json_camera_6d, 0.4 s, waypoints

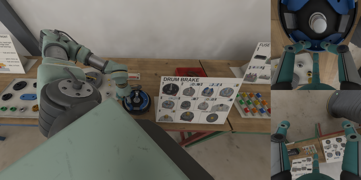R 523 247 90, 0 59 81, -67 -60 44, 142, tips 0 -82 147, 71 41 147, -71 41 147. L -58 56 697, 7 58 81, 51 68 -53, 31, tips 0 23 146, 20 -12 146, -20 -12 147. Base. Head 48 54. Camera 679, 0 -59 -81
{"right": {"position": [0.523, 0.247, 0.090], "rotation": [-0.743, 0.542, -0.392, -0.669, -0.602, 0.436], "gripper": 0.142, "thumb": [0.000, -0.082, 0.147], "index": [0.071, 0.041, 0.147], "middle": [-0.071, 0.041, 0.147]}, "left": {"position": [-0.058, 0.056, 0.697], "rotation": [0.856, -0.453, 0.249, 0.512, 0.677, -0.529], "gripper": 0.031, "thumb": [0.000, 0.023, 0.146], "index": [0.020, -0.012, 0.146], "middle": [-0.020, -0.012, 0.147]}, "base": [0.000, 0.000, 0.000], "head": [0.836, 0.942]}

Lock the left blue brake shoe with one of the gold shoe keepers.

{"right": {"position": [0.524, 0.247, 0.090], "rotation": [-0.743, 0.542, -0.392, -0.669, -0.602, 0.436], "gripper": 0.142, "thumb": [0.000, -0.082, 0.147], "index": [0.071, 0.041, 0.147], "middle": [-0.071, 0.041, 0.147]}, "left": {"position": [-0.061, 0.041, 0.681], "rotation": [0.843, -0.466, 0.268, 0.534, 0.668, -0.519], "gripper": 0.031, "thumb": [0.000, 0.023, 0.146], "index": [0.020, -0.011, 0.146], "middle": [-0.019, -0.012, 0.146]}, "base": [0.000, 0.000, 0.000], "head": [0.836, 0.942]}
